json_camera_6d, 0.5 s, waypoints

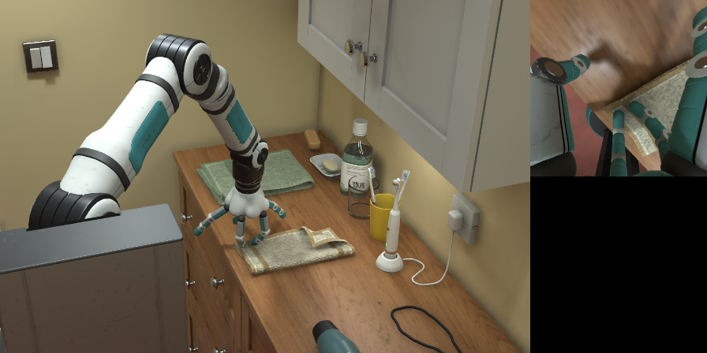R -48 147 1937, -4 82 57, 36 55 -75, 62, tips 0 -70 146, 112 -37 129, 14 19 146, -14 19 146, -111 -36 130. Camera 1982, 1 -87 -50
{"arm": {"position": [-0.048, 0.147, 1.937], "rotation": [0.932, -0.174, 0.319, 0.361, 0.548, -0.755], "gripper": 0.062, "thumb": [0.000, -0.070, 0.146], "index": [0.112, -0.037, 0.129], "middle": [0.014, 0.019, 0.146], "ring": [-0.014, 0.019, 0.146], "little": [-0.111, -0.036, 0.130]}}

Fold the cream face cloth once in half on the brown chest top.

{"arm": {"position": [-0.050, 0.148, 1.938], "rotation": [0.932, -0.172, 0.320, 0.360, 0.550, -0.754], "gripper": 0.062, "thumb": [0.000, -0.070, 0.146], "index": [0.112, -0.037, 0.129], "middle": [0.014, 0.019, 0.146], "ring": [-0.014, 0.019, 0.146], "little": [-0.111, -0.036, 0.130]}}
